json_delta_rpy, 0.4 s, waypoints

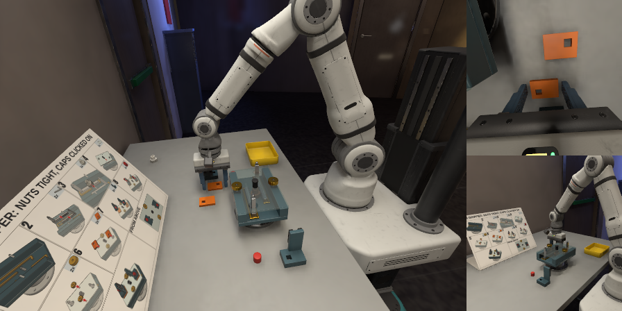R 487 -92 12, 0 0 -100, 100 0 0, 63. Base. Camera 481 508 474, -9 -86 -51, -99 14 -6

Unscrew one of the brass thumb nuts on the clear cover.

{"arm": {"position": {"x": -34.8, "y": 30.5, "z": 127.0}, "rotation": {"roll": -0.1, "pitch": 0.0, "yaw": -14.7}, "grip": 0.35}}
